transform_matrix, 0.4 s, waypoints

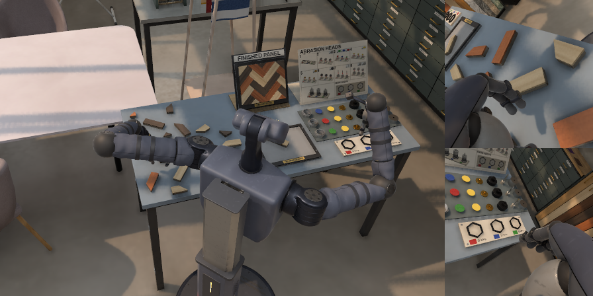R 572 -254 361, 0 0 -100, 100 0 0, 96, tips 15 -12 123, 21 106 124, 4 106 125, -13 107 122, -28 104 102. L 153 487 60, 2 1 -100, -47 88 0, 47, tips 15 -16 124, 24 -78 126, 6 -78 126, -10 -40 66, -22 -39 59. Base. Camera -859 -386 1530, 61 34 -72, 52 -85 5
right matrix: 0.001 1.000 -0.001 0.572 1.000 -0.001 -0.001 -0.254 -0.001 -0.001 -1.000 0.361; gripper: 0.096; thumb: 0.015 -0.012 0.123; index: 0.021 0.106 0.124; middle: 0.004 0.106 0.125; ring: -0.013 0.107 0.122; little: -0.028 0.104 0.102
left matrix: -0.882 -0.472 0.017 0.153 -0.472 0.882 0.006 0.487 -0.017 -0.003 -1.000 0.060; gripper: 0.047; thumb: 0.015 -0.016 0.124; index: 0.024 -0.078 0.126; middle: 0.006 -0.078 0.126; ring: -0.010 -0.040 0.066; little: -0.022 -0.039 0.059
base: 0.000 0.000 0.000

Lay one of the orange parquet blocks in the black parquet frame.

right matrix: 0.001 1.000 0.000 0.572 1.000 -0.001 -0.001 -0.254 -0.001 0.000 -1.000 0.361
left matrix: -0.938 -0.347 0.002 0.084 -0.347 0.938 0.001 0.477 -0.002 0.000 -1.000 0.043; gripper: 0.048; middle: 0.006 -0.077 0.125; little: -0.021 -0.039 0.059
